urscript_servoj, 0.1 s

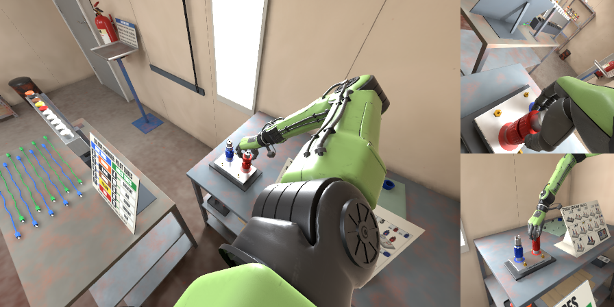R joints -53 90 87 9 71, 360 -526 976, 5 -10 -99, 95 32 1, 38, tips 15 19 125, 24 71 126, 6 73 125, -10 40 63. Torso joints 877. Base. Head -52 50. Camera 97 -61 1628, 40 -51 -77, -79 -61 0
servoj([-0.9163, 1.5629, 1.5198, 0.1630, 1.2323])
rq_move(153)
set_thumb([0.015, 0.019, 0.125])
set_index([0.024, 0.071, 0.126])
set_middle([0.006, 0.073, 0.125])
set_ring([-0.010, 0.040, 0.063])
set_torso([0.877])
set_base([0.000, 0.000, 0.0000])
set_head([-0.9089, 0.8729])

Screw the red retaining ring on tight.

servoj([-0.9181, 1.5627, 1.5249, 0.1423, 1.2808])
rq_move(192)
set_thumb([0.016, 0.033, 0.121])
set_index([0.023, 0.063, 0.123])
set_middle([0.006, 0.064, 0.122])
set_ring([-0.010, 0.040, 0.061])
set_base([0.000, 0.000, 0.0001])
